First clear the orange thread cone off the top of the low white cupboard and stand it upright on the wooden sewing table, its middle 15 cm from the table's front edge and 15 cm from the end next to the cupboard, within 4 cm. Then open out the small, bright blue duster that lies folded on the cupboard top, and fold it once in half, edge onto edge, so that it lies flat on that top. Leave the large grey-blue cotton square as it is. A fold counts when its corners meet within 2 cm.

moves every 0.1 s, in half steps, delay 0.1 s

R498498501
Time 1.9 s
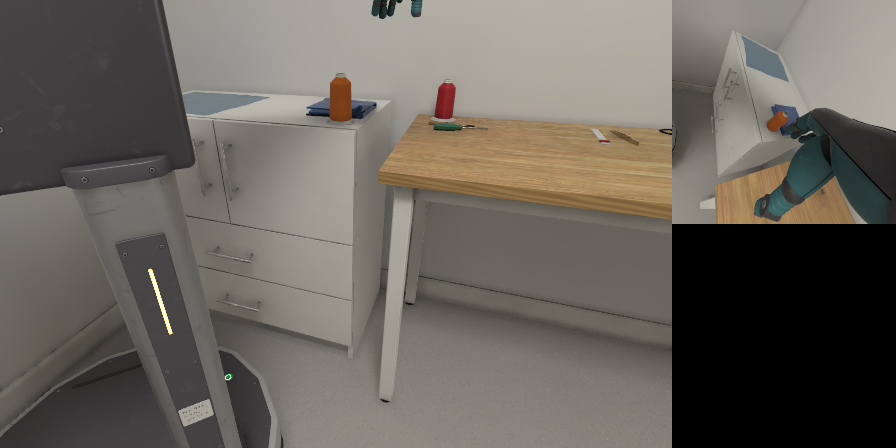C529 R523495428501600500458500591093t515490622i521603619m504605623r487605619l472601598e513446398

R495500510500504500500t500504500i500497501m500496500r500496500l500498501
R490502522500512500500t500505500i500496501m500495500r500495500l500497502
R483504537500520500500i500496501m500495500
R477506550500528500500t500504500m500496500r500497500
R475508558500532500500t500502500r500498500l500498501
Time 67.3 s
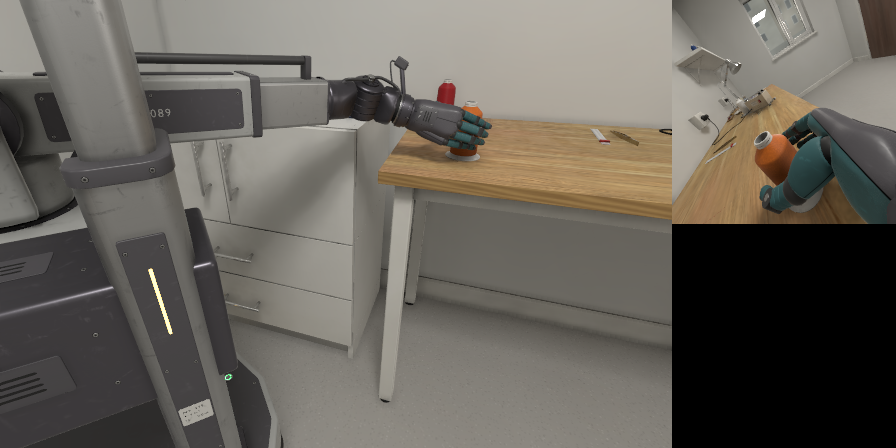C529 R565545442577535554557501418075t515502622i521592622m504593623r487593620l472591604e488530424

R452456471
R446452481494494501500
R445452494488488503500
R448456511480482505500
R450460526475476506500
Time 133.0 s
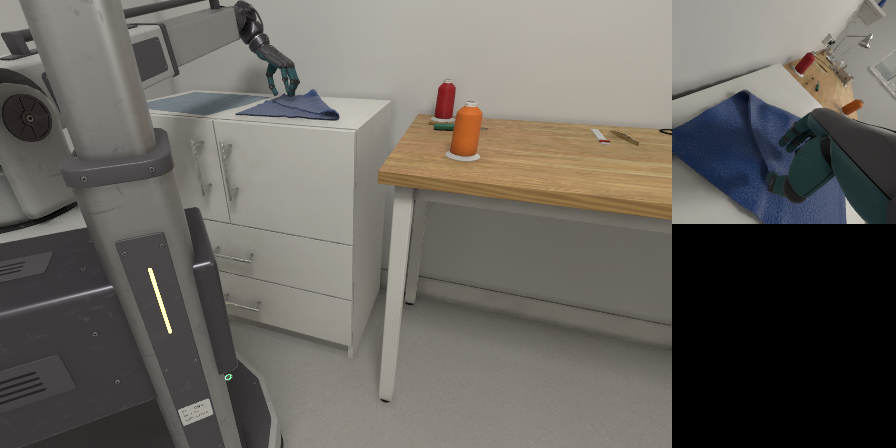C529 R456547548498600500597502478040t515520622i521575623m504575623r488576619l472577607e424500526

R498516501
R498506501
hold
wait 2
R502500499t500503500i500498500m500496500r500496500l500496500
R506500499501500497500t500505500i500496500m500495500r500495500l500494500
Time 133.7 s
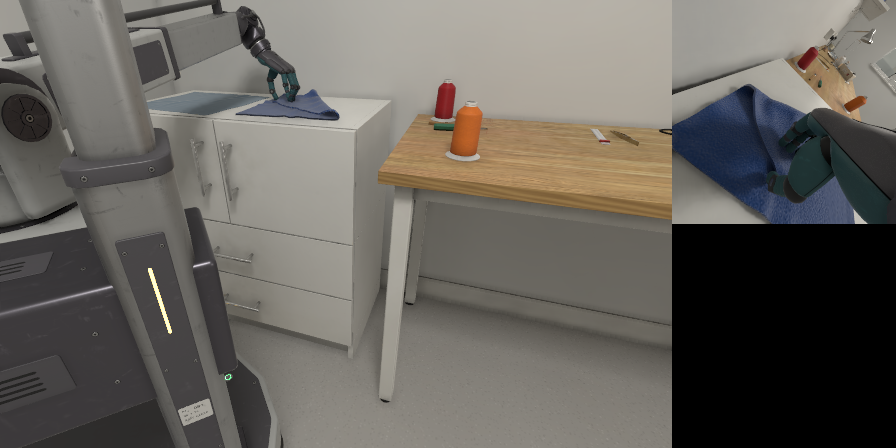C529 R456549548498600500597502477040t515520622i521575623m504575623r488576619l472577607e425502526

R506500499m500495500r500495500l500496500
R504500500t500504500i500497500m500495500r500495500l500495500
R504500500t500503500i500496500m500495500r500495500l500493500
R504500500t500503500m500495500r500495500l500493500
R504500500499500503500t500504500i500497500m500494500r500495500l500494500
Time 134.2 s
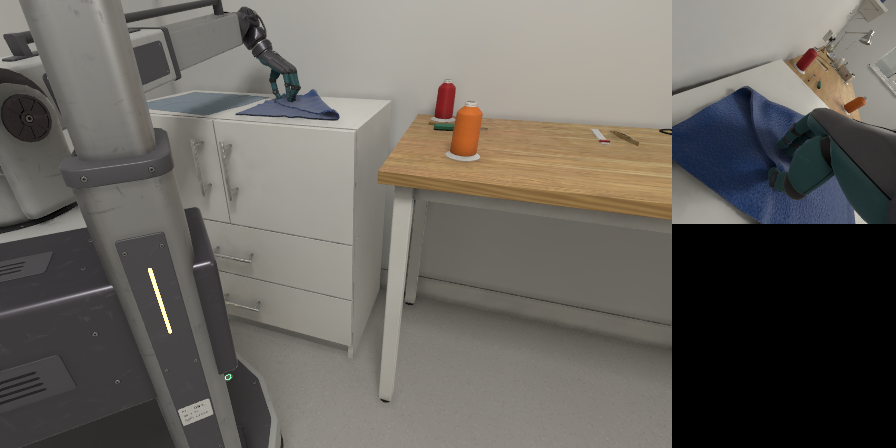C529 R458549548499600501597501477027t515526622i521569623m504567623r488567619l472567607e426502526

R504500500t500504500i500496500m500494500r500495500
R504500500t500504500m500494500r500495500l501496500
R504500500t500504500i500496500m500494500r500495500
R506500499501500502500t500504500i500496500m500494500r500495500
R506500499t500504500i500496499m500494499r500495500l500497500
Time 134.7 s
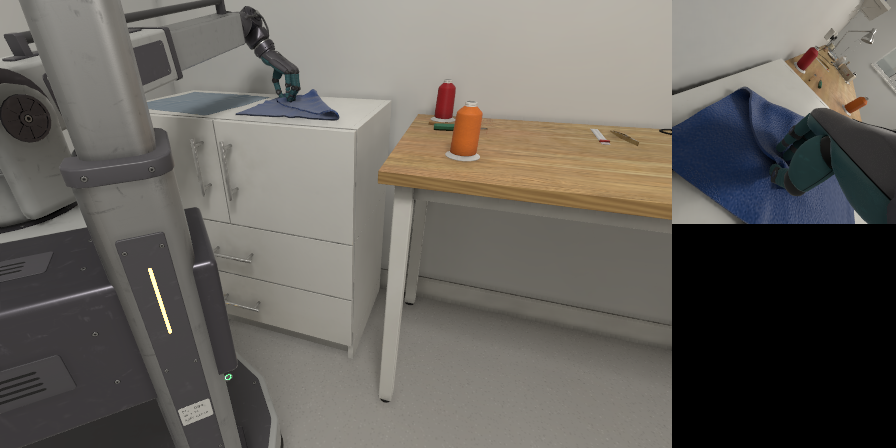C529 R459549547497600500597503477015t515531622i521564623m504559623r488560620l473561607e428501525

R504500500501500502500t500505500i500496499m500493499r500495500
R504500500501500502500t499505500m500494500r500495500l500497500
R504498500501500502500t499505500i501500500m500495500r500495500l500497500
R503496501t500505500m500494500r500495500l500497500
R504482500t500507499r500495500l500496499
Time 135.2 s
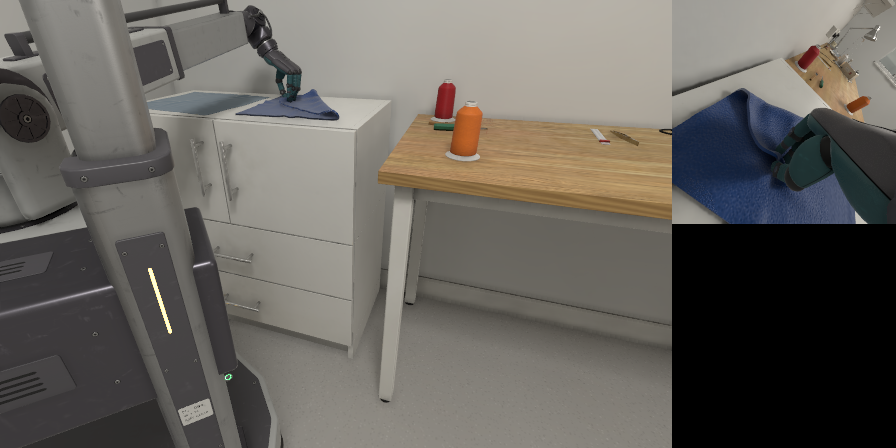C529 R461549547495600501597505477005t515536623i521560622m504552624r488552620l472557607e430501525

R507466500499500498500t500508499l500496499
R510460501498500497500t500507499i500502501l500496499
R508466502t502516494i499498500m501492496r500502500l500499500
R506480501t504529485i499489497m502488493r500502500l500499500
R501492502t505537477i499482494m502485491r500501500l500499500
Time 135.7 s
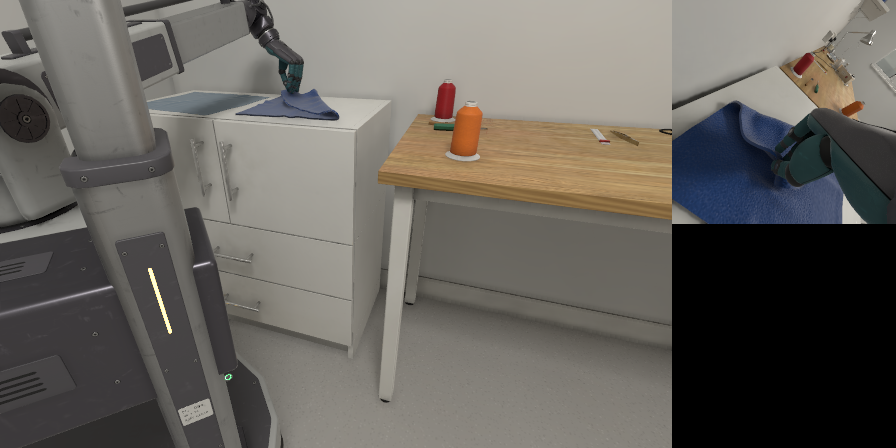C529 R463542547497600500597503477003t515538623i521561623m503552625r488548620l472552606e431495525

Rr500499500
Rt504534479
hold
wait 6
R515484502501492497500
R535468507501484494500
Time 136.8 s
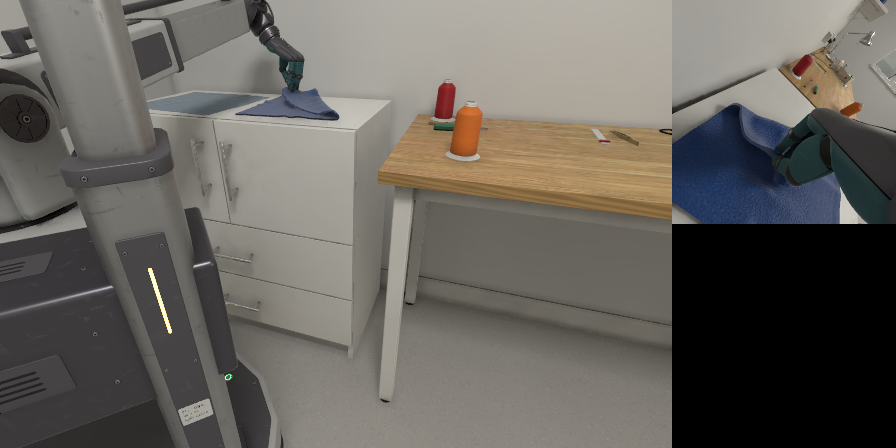C529 R463540547497600500597503478000t517542622i522559622m505553625r488548620l472551606e432493525

R550458509502478492500
R560456510501474490500
R564456512501472490500
R564462512503472489500
R564472512503472489500
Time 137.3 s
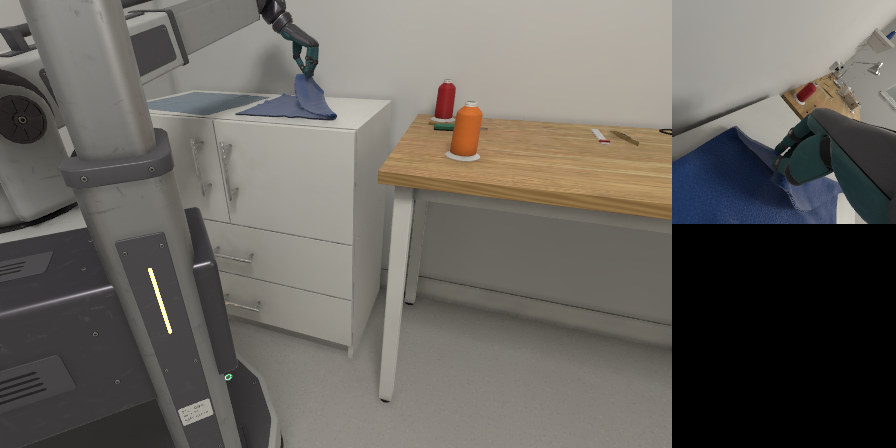C529 R479529550505600501600495500000t518543622i522559622m505553625r488548620l472551606e443485522

R566482511503472489500
R564496512503470489500
R564508512503470489500
R566522511503472489500
R567534510504474491500
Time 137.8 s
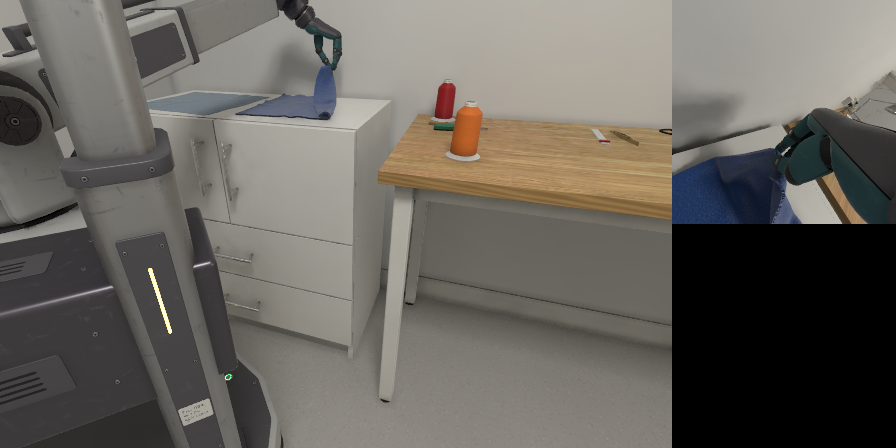C529 R497527553513599505595486527000t518543622i522560622m505553625r488548620l472551606e457488517

R565548510502476492500
R560558510503480493500
R550560509501486494500
R540552508502492496500
R529542506501496497500
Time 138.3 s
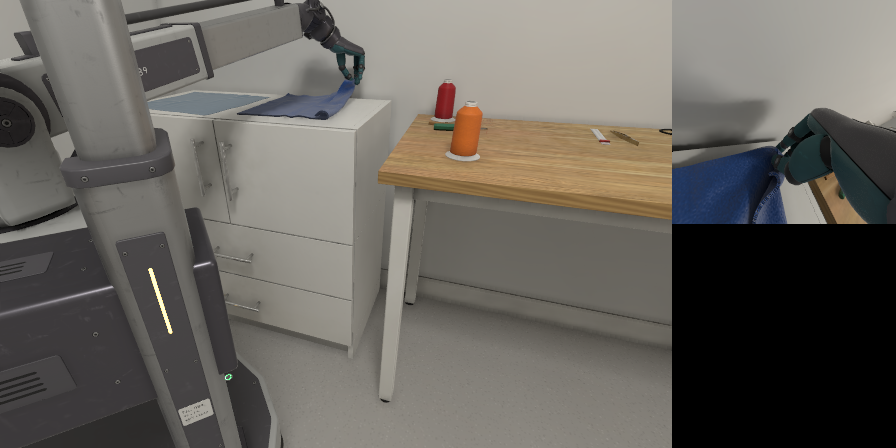C529 R513541556518598508588480543000t519544621i522560622m505552625r488548620l472551606e471502514

R521530504
R509516504
hold
hold
hold
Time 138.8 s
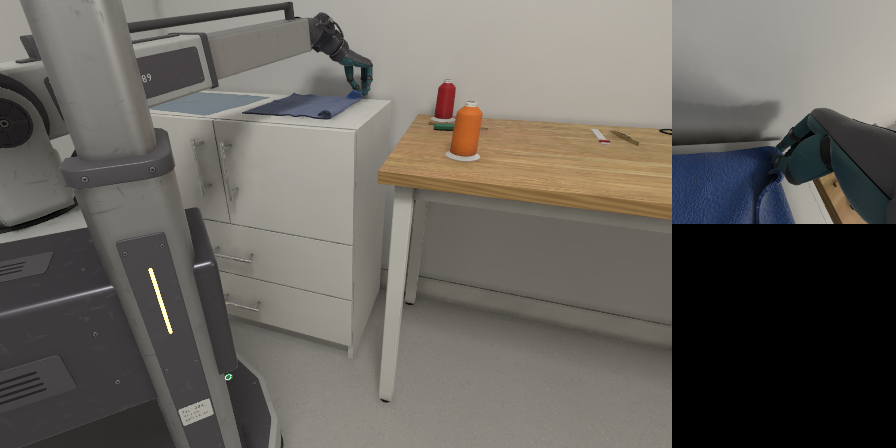C529 R517546557519598509587479544000t519544621i522560622m505552625r488548620l472551606e474505515

hold
hold
R496498500
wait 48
R501498502t501529482i498484495m500486493r500502500l500501500
R503496501t499513492i499493498m499498497r499509501l499507501
R503494498t497491499i499504500m499511499r500514500l499513502
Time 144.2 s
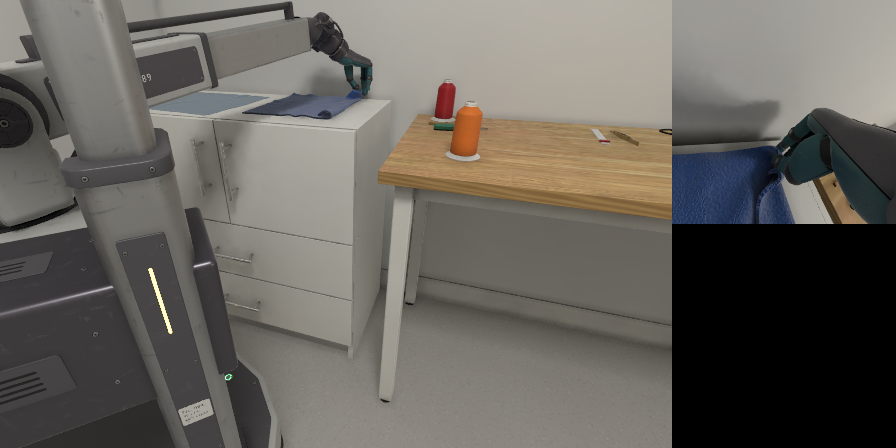C529 R517546557519598509587479544000t519544621i521561622m505553625r487551620l472553607e474505515

R503494498t496481500i500509500m499514499r500516500l501515501
R503494498t496479502i500509501m500517499l501514500
R503492498r500508499l500509500
R502476496502500499500t499495501i500502500m500504499r500505499l500505500
R500458496
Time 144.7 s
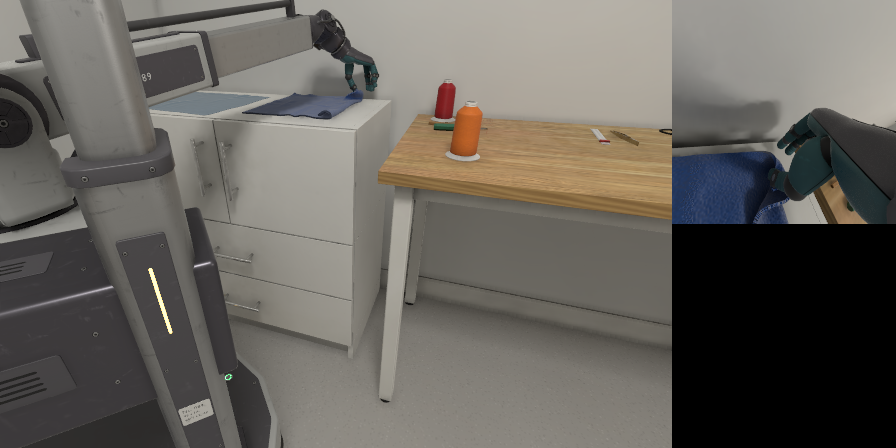C529 R519543556519598509587479544032t515523622i521571623m504571623r487569619l472571608e475503514

R488444488501506497500t500501500r500502500
R474440481501514497500
R457458475501524502500t500501500
R446484472499530506500
R440498471497534507500
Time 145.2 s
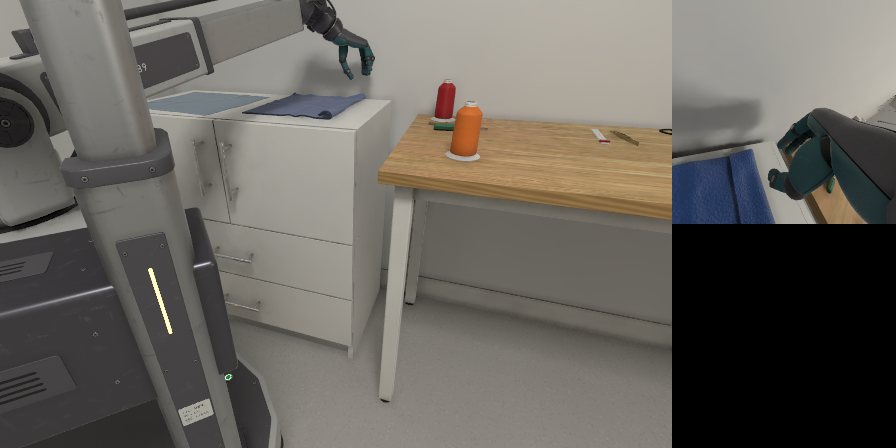C529 R513532551520598508592479532031t515525622i521570623m504570623r487571619l472572608e469494513

R439502469498534508500
R439504469498534508500
R439504469495534508500
R441504473495532508500
R448502476497530507500
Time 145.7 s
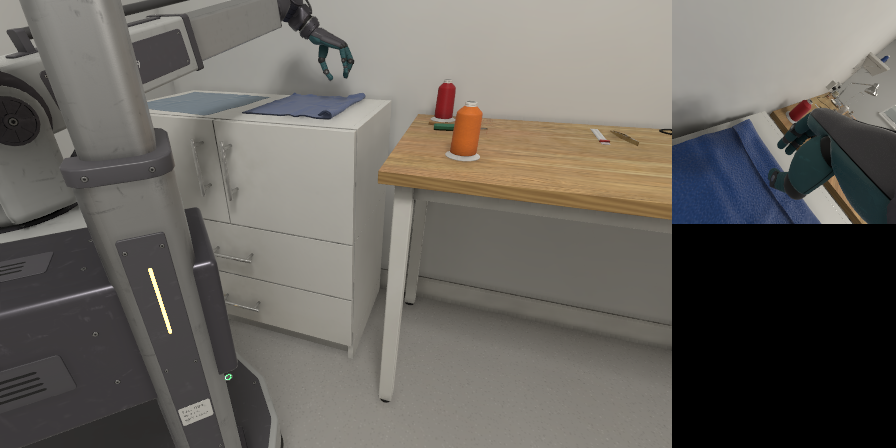C529 R497532542514599502599486503030t515525622i521570623m504570623r487571619l472572608e455492514

R458502481499522506500
R471500487498516504500
R485500495
hold
hold
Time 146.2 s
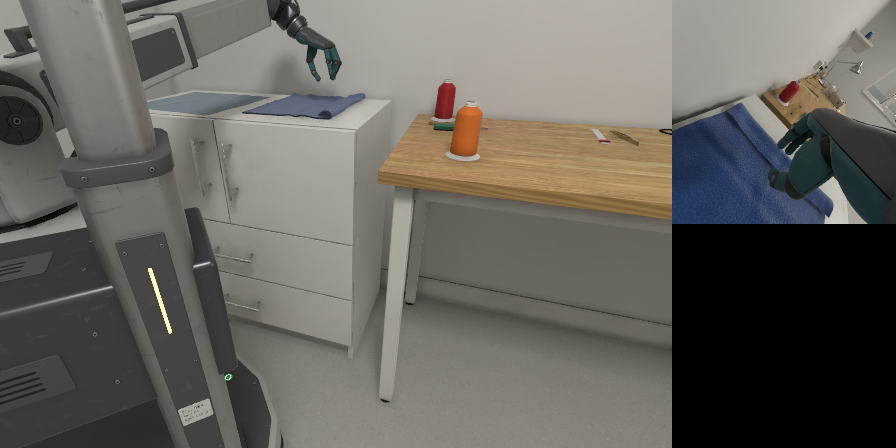C529 R489533538511599499599489488030t515525622i521570623m504570623r487571619l472572608e448491516

R498500501
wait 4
R500500500
hold
R498500501
hold
R493512497500498504500t500504500i500498500m500497500r500497500
R487530487501496509500t500506500i500496500m500495500r500496500l500497500
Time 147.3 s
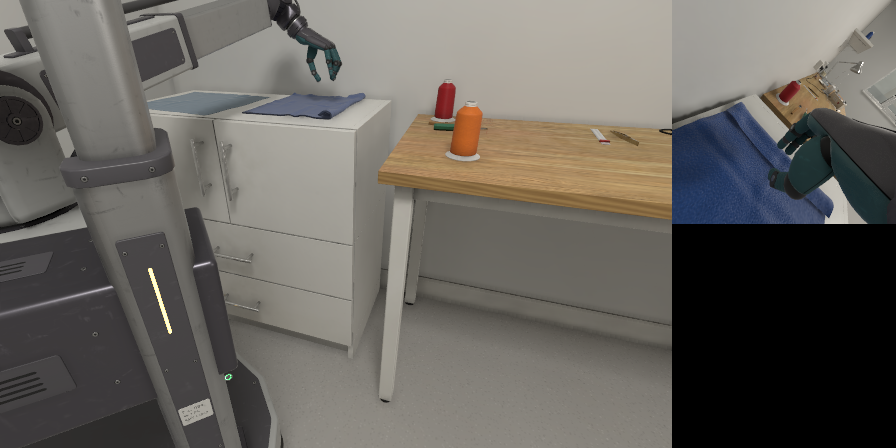C529 R489533538510599499599489488030t515525622i521570623m504570623r487571619l472572608e448492515

R488548481502496511500r500496500l500493500
R495558484501496509500t500505500i500496500m500495500r500496500l500493500
R509554488i500496500m500496500r500496500l500499500
R527542486i500496500l500499500
R542528484t501508497i500497499m500498499r500498500l500499500
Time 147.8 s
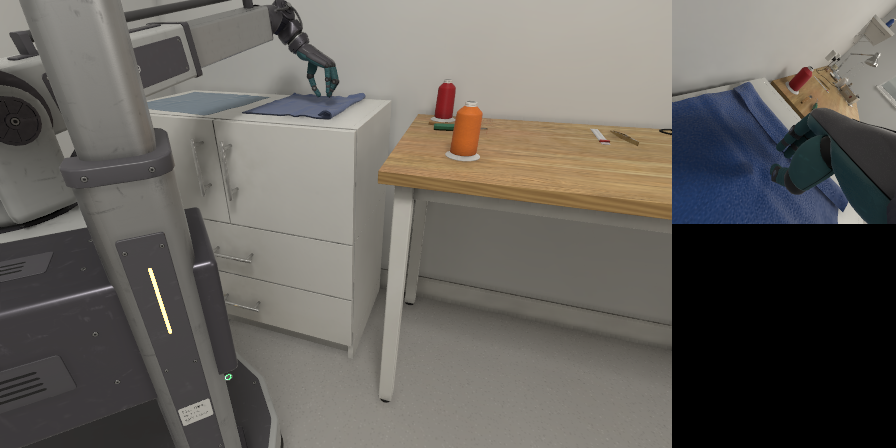C529 R488545535504600500600496491017t515532622i521565623m504563623r487565619l472565608e450500511

R554512481t500501500i500499500m500499500
R561502477t500499500
R563498476
R561498477m500501500
R562500478
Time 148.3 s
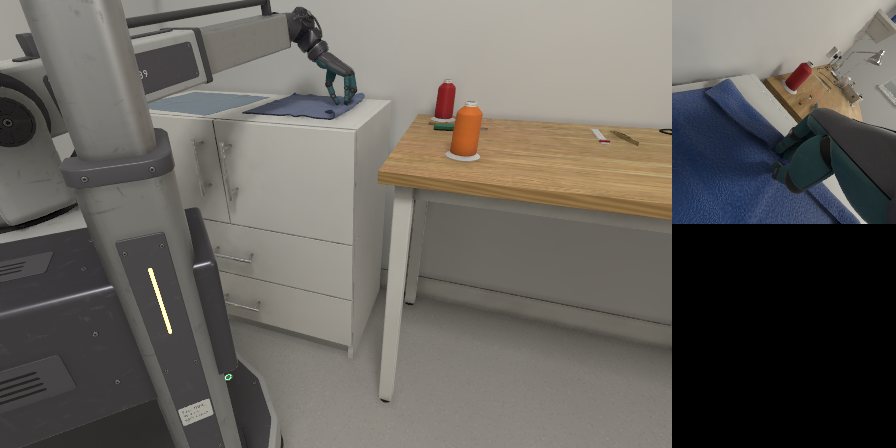C529 R505549529503600499600497491014t515533622i521563623m504561623r487563619l472564608e465503505

R564498477
R561498477
R550480481
R534450486
R503430493
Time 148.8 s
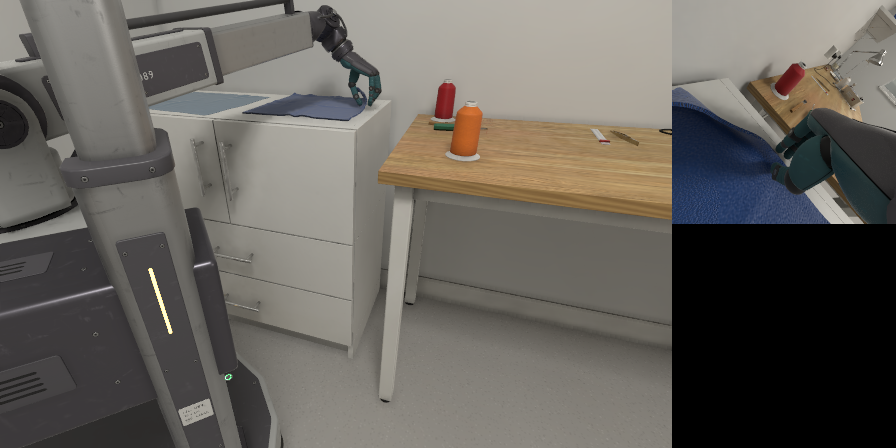C529 R520548523503600499600497491014t515533622i521563623m504562623r487563619l472564608e477502501

R464432499500504496500
R444448504499506494500
R447466505500504496500
R464482503501502497500
hold
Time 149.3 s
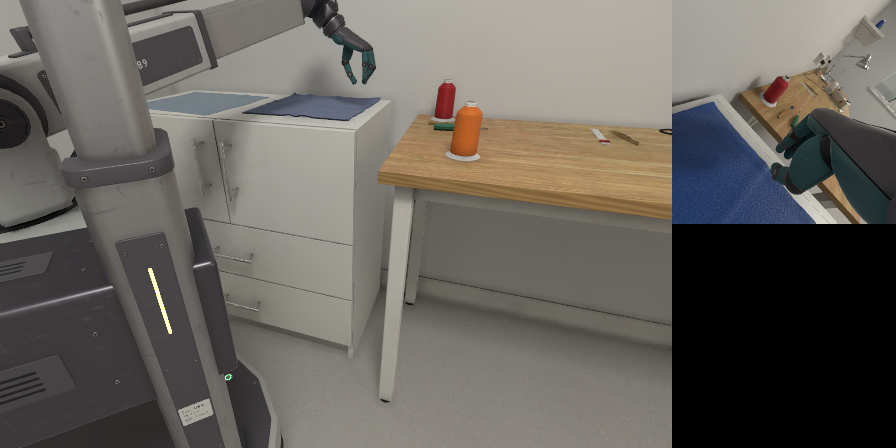C529 R513533522506600499599493488014t515533622i521563623m504562623r487563619l472564608e470490501

hold
hold
R476498499498502501500t500496500i500503500m500504500r500504500l500504500
R450498495498504501500t500492500i500507500m500507500r500507500l500508500
R425498492500506500500t500490500i500510500m500510500r500510500l500510500
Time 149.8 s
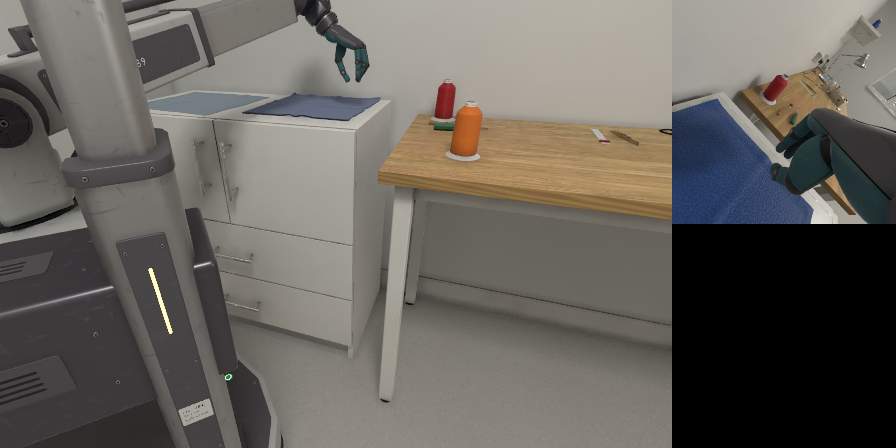C529 R508532522506600499599494487018t515531622i521564623m504564623r487565619l472566608e466489501

R409500490501508502500
R399500489500508504500
R395498489500508504500t500498500
R392498489499510503500
R392500489499510503500
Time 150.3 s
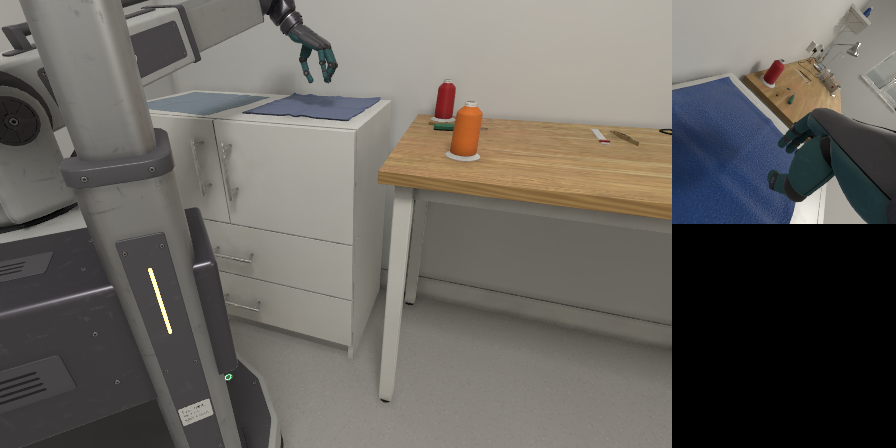C529 R483532519505600500598495480036t515523622i521573623m504573623r487573619l472575608e446489499

R393502490499508503500
R394504492498508504500
R395510497498508504500
R397516500499508503500
R402522504501508502500
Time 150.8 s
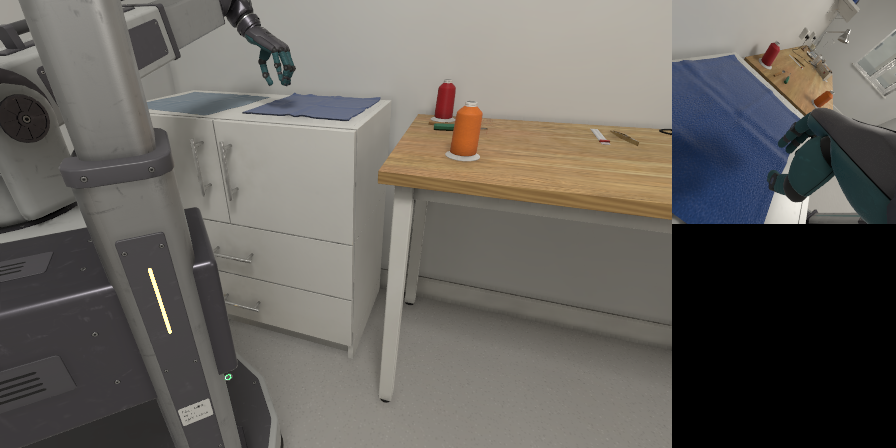C529 R452534516503600499596497471036t515522622i521573623m504573623r487573619l472575608e418491497

R410524506498508501500
R431520507
R455514507498502501500
R477508505
R492502502
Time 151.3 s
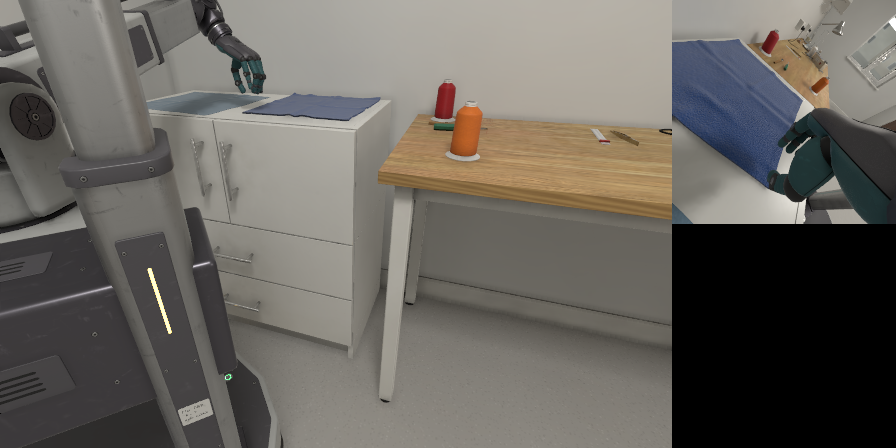C529 R437538517503600499595497468036t515522622i521573623m504573623r487573619l472575608e405494499

hold
hold
R497522499
R496544498
R496550498
R498544497
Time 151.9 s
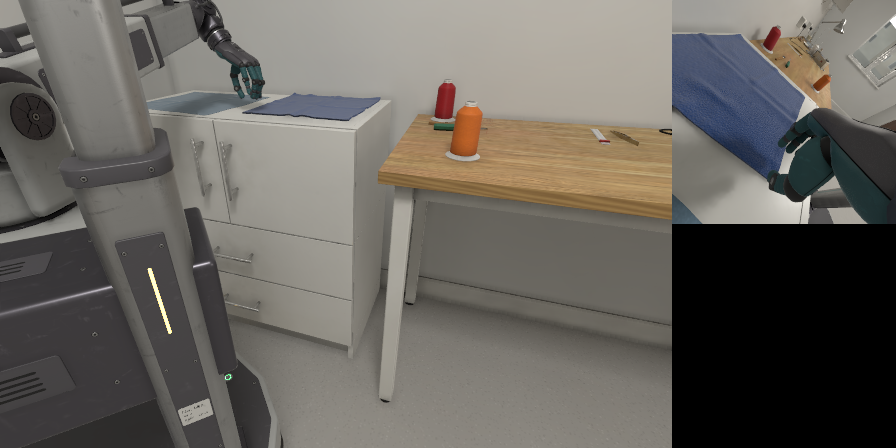C529 R436544517503600499595497468036t515522622i521573623m504573623r487573619l472575608e404501498

R499534498
R500526500
R498514501500502500500
hold
R498504501500500500500
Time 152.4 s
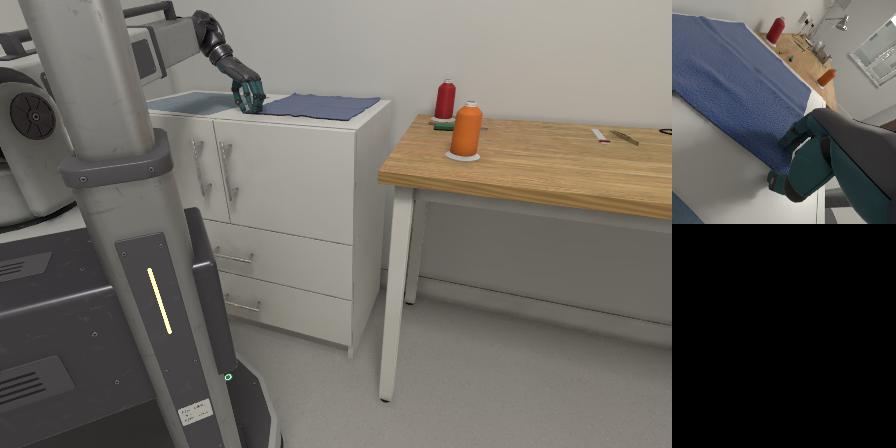C529 R436551516503600499594497467036t515522622i521573623m504573622r487573619l472575608e404505498

hold
Rt500501500r500499500l500499500
R503504501t500505500i500496500m500496500r500495500l500496500
R506502499l500495500
R508502498i500496500r500495500l500494500
R506502499499500498500t500504500i500496500m500497500r500495500l500494500
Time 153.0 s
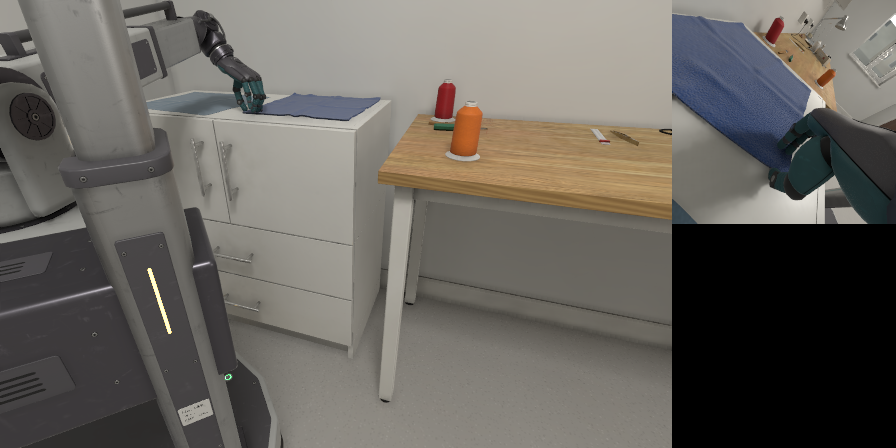C529 R437551516503600499594497467027t515526622i521569623m504569622r487569619l472570608e405505497

R504502500i500497500m500497501l500494500
R504502500t500503500i500497500m500497501r500495500l500495500
R506502499t500504500i500496500m500497501r500495500l500495500
R506502499t500504500m500496500l501496500
R504502500t500504500i500497499m500496500r500495500l501496500
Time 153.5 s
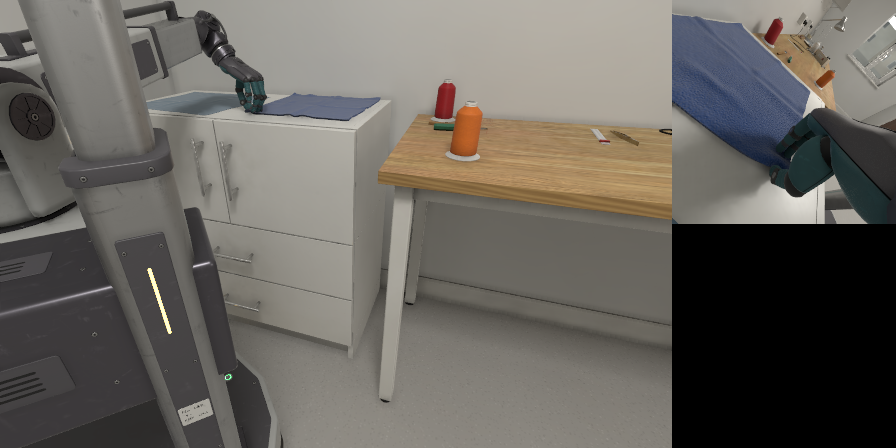C529 R438551515504600498594496467017t515530622i521563623m504563622r487561619l472561608e406505497

R504502500t500504500i500496499m500496500r500495500l500495500
R504502500499500498500t500504500m500496500r500495500l500495499
R504502500500500496500t500505500i500500501m500496500r500495500l500494499
R503502501t500505500m500497500r500495500
R504500500499500498500t500505500i500501500m500496501r500495500l500499500
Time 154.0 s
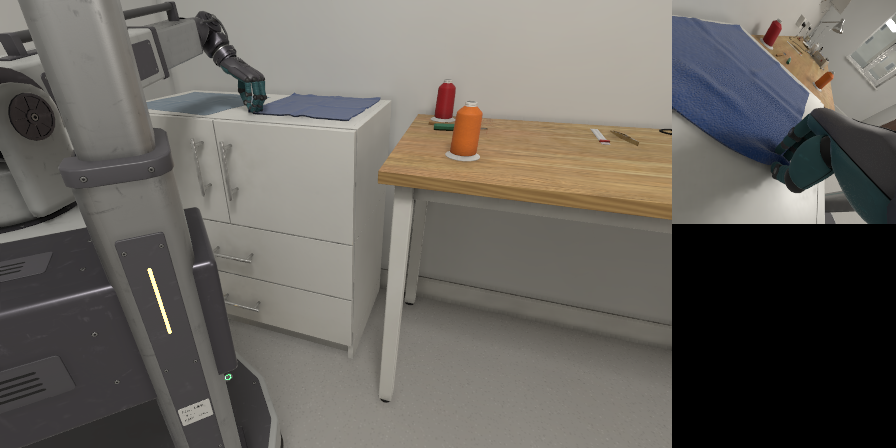C529 R439551515506600498594494467009t515535622i521560622m504557622r487554619l472554607e406506497

R508482498500500500500t500506500i500498500r500495500
R512464497501500502500t500506499m500496500r500496500l500497499
R513456494500500504500t500507499i500499500m500494499l500496499
R511462495500500504500t500508499i500498499m500493499
R506476499i500496499
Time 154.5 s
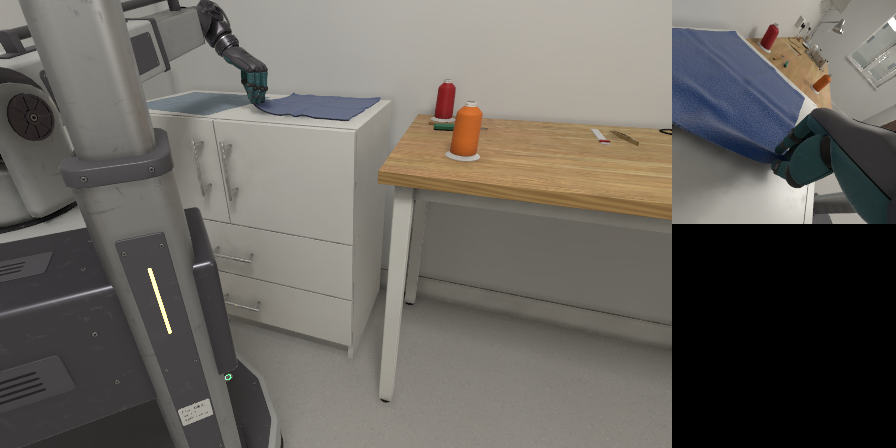C529 R442543514503600499595497467003t515538623i521559622m504554624r487548619l472550606e410498496

Rt500503499i500497500m500498499
Ri500502500
R498500501i500501500
Ri500497499
Ri500497499
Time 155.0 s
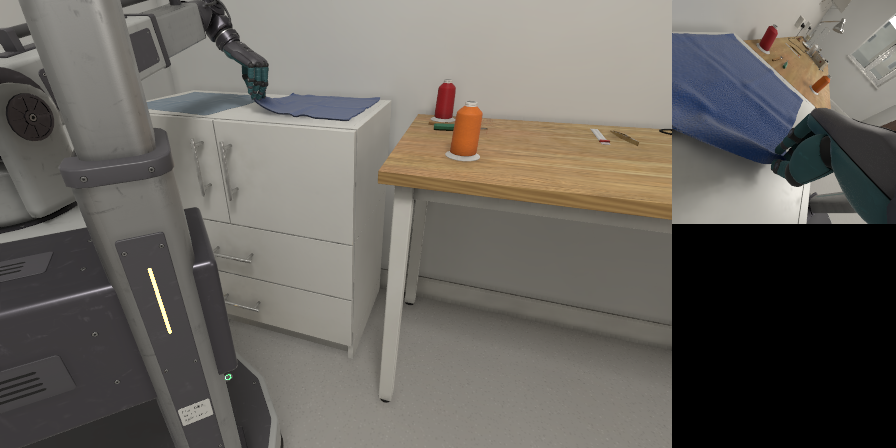C529 R443542514503600499594497467003t516538624i521557622m504554624r487548619l472550606e410497496

Ri500501501
hold
R506492499
R519476493501502502500i500498500
R536458485501506502500i500495499
R551448480500506500500
R561446477500506500500i500495499
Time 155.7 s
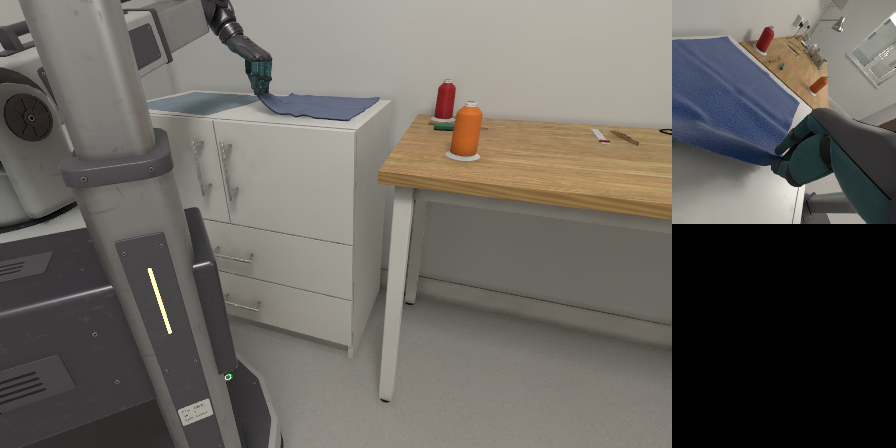C529 R448535511502600499594498465003t516538624i521557622m504554624r487548619l472550606e417490494

R566448474500508500500i500495499
R572456472500510500500
R577470472500510500500i500495498
R580486470500508500500i500495498
R579504468500508500500
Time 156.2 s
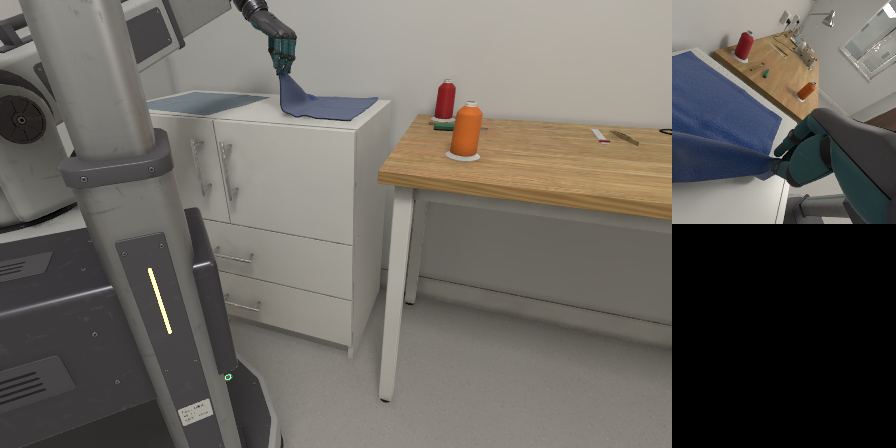C529 R466524505501600499591499459002t515537624i522554621m504554624r487548619l472550606e431482490

R577520469500510500500i499499500
R574534471500510500500i499506502
R567546475500506500500
R559558478500504500500i500501500
R551562480502504499500i500495499
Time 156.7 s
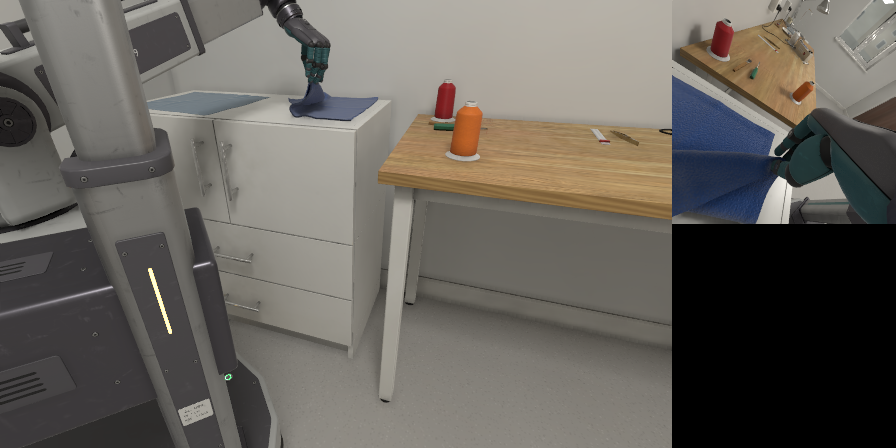C529 R486531497500600500588500452003t515537624i521558622m504554624r487548619l472550606e449487485

R541556482i500496499
R529544487499502498500i500502500
R521534492i500499500
R514524496i500496499
R506512499
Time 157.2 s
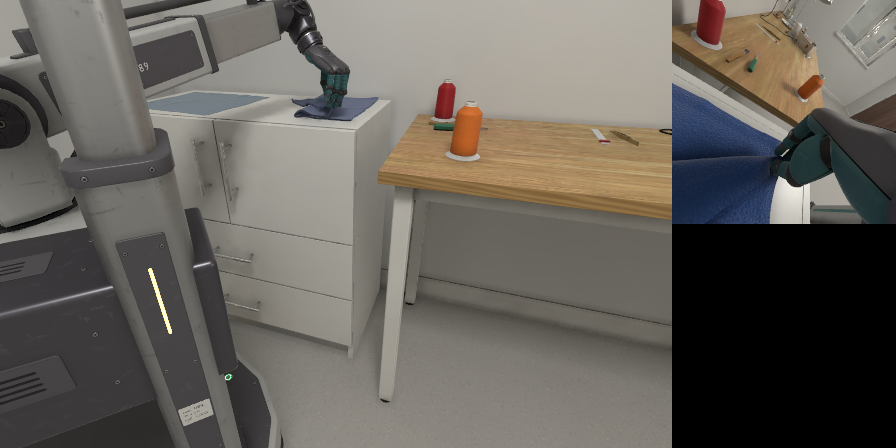C529 R497544492500600500586500450003t515537624i521557622m504554624r487548619l472550606e459499482

Ri500495498
Ri500495498
hold
R498498501t500503498i499503501m500503499r500508500l500508502
R502498499t500499497i498508502m500507498r500511500l500511502
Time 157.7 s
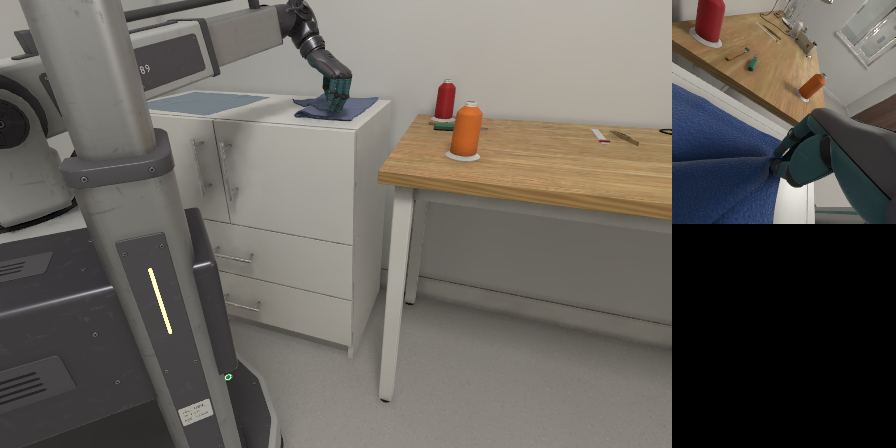C529 R498546492500600500587500450002t515537624i522553620m504554624r487548619l472550606e459500482

R504496500t500495497i498513502m500512498r500513500l501509501
R504496500t500490498i498515502m500513499r500512500l500512501
R502496499t500488500i500511501m500511500r501508500l501509500
R500494500t500490501i501507500m500507501r500509500l500511500
R498484501r500508500l500508500
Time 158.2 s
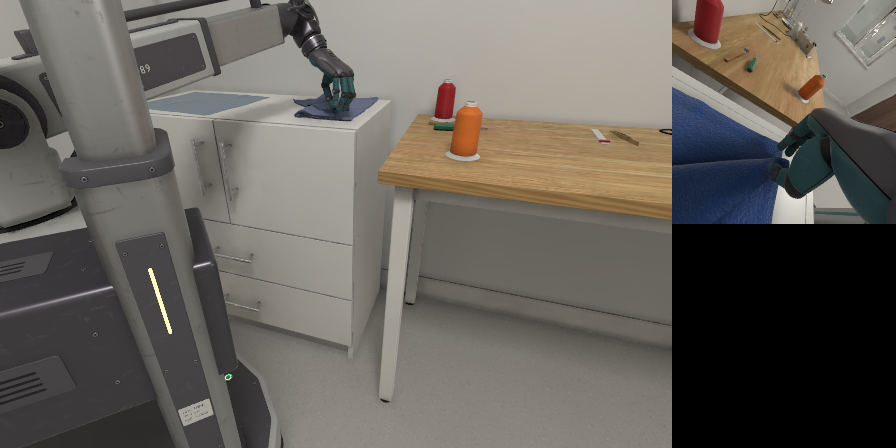C529 R499545491500600500587500450028t515527621i520570624m504570622r488566619l473567608e460499481

R499464503
R494446513500498500500
R480436533500496500500
R467446558499492498500
R454468582499488498500
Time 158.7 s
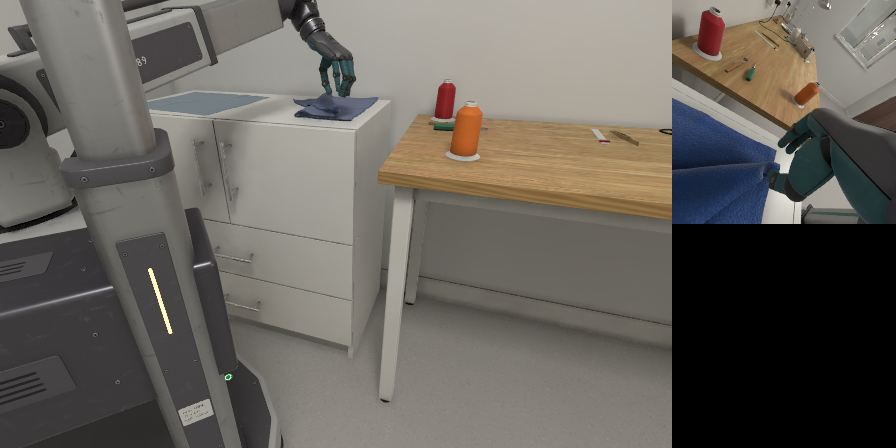C529 R498535494500600500587500451034t515523622i521573623m504572623r487573620l472574608e459490484

R446488596499486498500
R444496600499486498500
R446498599501486497500
R446498599501484497500
R449504600499484498500
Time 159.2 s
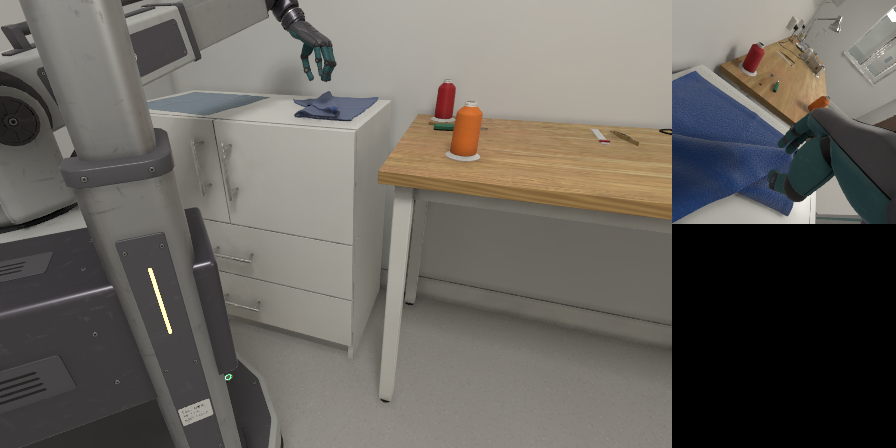C529 R483530521503600499593497463034t515523622i521573623m504572623r487573619l472574608e444487508

R450512601500486500500
R452520598503488501500
R458526592503488501500
R465526580500490500500
R476520560500492500500
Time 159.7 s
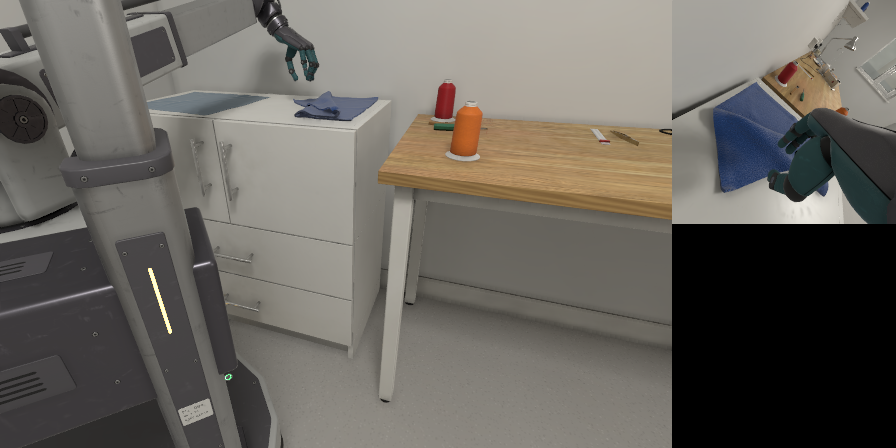C529 R471535547503600499597497475034t515523622i521573623m504572623r487573619l472574608e434491529

R484512535
R492506514
hold
hold
hold
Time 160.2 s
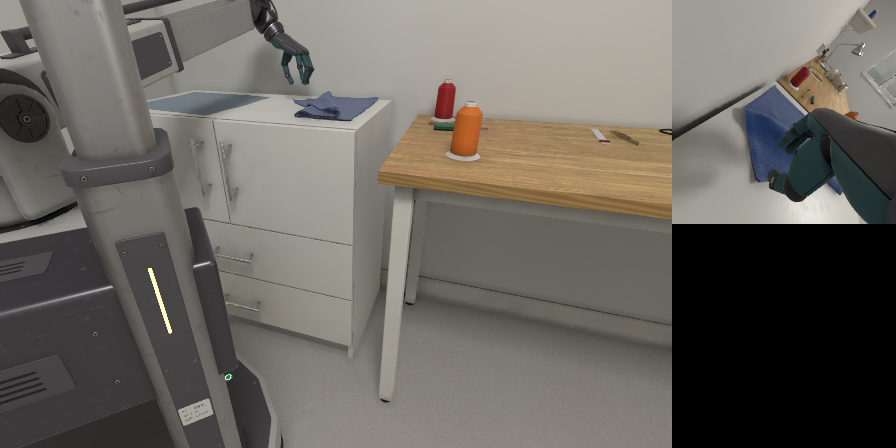C529 R468537553503600499597497477034t515523622i521573623m504572623r487573619l472574608e433492533

hold
R499522498
R500546496
R500554496
R499548498
R499538498
